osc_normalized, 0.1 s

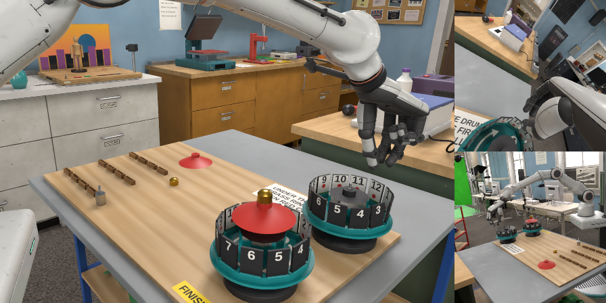R 885 93 184, 7 -3 -100, 98 20 6, 15, tips 21 48 177, 34 85 178, 9 85 178, -14 57 94, -30 55 84. Base. Camera 335 -515 465, 29 89 -34, 95 -31 2

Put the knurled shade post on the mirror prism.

[0.002, -0.001, 0.001, 0.000, 0.000, 0.000, 0.43, -0.006, -0.119, 0.019, -0.013, 0.125, 0.013, -0.006, -0.094, -0.106, 0.000, 0.000, 0.000, 0.000, 0.000, 0.000, 0.000, 0.000, 0.000]
